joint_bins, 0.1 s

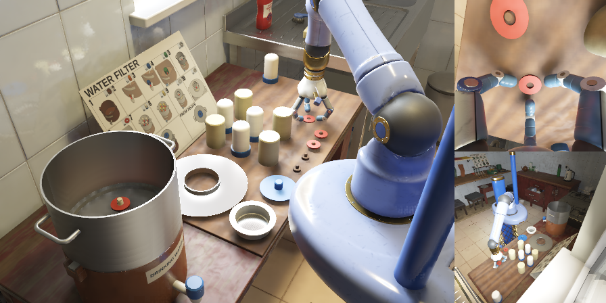R joints 28 62 -20 81 27 41 -72, 469 -356 18, 0 -1 -100, 97 24 0, 48, tips 0 -32 133, 28 16 132, -28 16 132. Torso joints 584. Base. Camera -144 671 805, 54 -57 -62, -73 -68 -1

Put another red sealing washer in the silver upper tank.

128 128 128 128 128 127 128 86 128 128 128 128 128 128 128 128 128 128 128 128 128
